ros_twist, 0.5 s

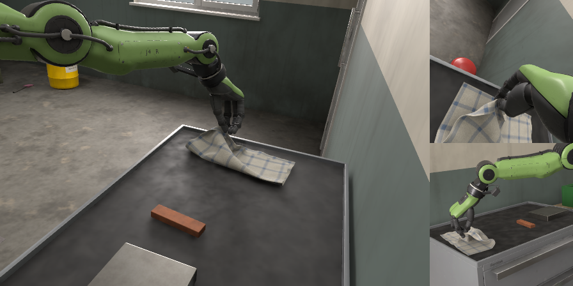R 679 -529 56, -18 -19 -97, 93 -34 -11, 0, tips 15 50 121, 23 59 127, 3 53 125, -12 48 122. Camera -32 -738 391, 85 28 -46, 35 -93 8

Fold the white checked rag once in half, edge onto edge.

twist: {linear: {x: 0.009, y: -0.007, z: 0.004}, angular: {x: -0.03, y: -0.05, z: -0.02}}
gripper: {position: 0.000}
thumb: {thumb_x: 0.000, thumb_y: 0.000, thumb_z: 0.001}
index: {index_x: -0.001, index_y: -0.001, index_z: 0.002}
middle: {middle_x: 0.000, middle_y: 0.000, middle_z: 0.000}
ring: {ring_x: 0.000, ring_y: -0.002, ring_z: 0.000}
